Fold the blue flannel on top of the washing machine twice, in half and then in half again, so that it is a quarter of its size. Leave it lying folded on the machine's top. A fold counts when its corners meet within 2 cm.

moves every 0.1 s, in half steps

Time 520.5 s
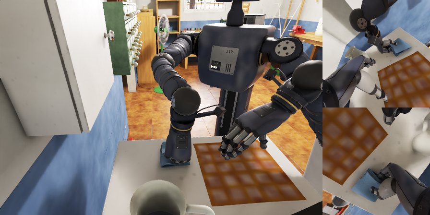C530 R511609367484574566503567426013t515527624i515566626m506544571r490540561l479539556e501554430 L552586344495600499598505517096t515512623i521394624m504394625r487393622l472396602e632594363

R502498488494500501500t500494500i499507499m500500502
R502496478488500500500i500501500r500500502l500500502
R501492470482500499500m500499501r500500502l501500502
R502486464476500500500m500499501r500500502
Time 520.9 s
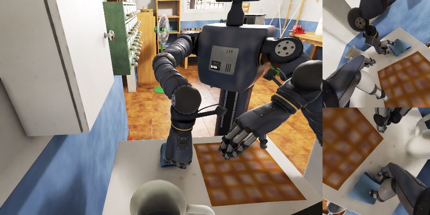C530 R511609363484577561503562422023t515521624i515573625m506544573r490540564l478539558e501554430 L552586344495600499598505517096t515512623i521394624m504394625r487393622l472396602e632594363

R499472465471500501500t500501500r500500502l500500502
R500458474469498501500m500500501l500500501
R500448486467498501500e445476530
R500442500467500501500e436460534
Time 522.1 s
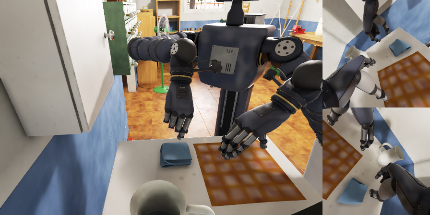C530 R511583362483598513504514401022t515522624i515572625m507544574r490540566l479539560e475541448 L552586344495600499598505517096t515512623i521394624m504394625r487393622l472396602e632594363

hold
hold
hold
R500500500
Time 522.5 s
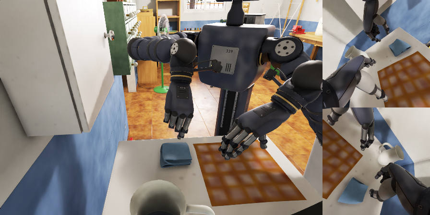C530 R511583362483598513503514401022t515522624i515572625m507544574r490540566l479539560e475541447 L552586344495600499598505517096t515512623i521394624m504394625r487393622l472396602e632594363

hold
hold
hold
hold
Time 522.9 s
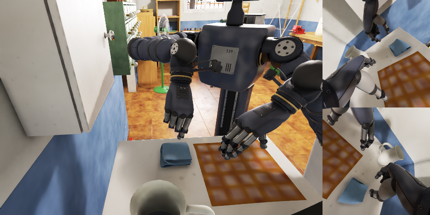C530 R511583362483598513503514401022t515522624i515572625m507544574r490540566l479539560e476541447 L552586344495600499598505517096t515512623i521394624m504394625r487393622l472396602e632594363

hold
hold
hold
hold
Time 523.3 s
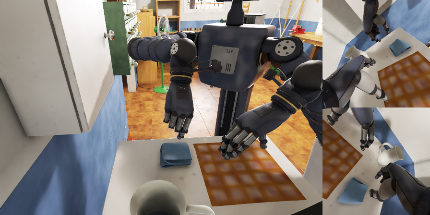C530 R511583362483598513503514401022t515522624i515572625m507544574r490540566l479539560e476541447 L552586344495600499598505517096t515512623i521394624m504394625r487393622l472396602e632594363

done
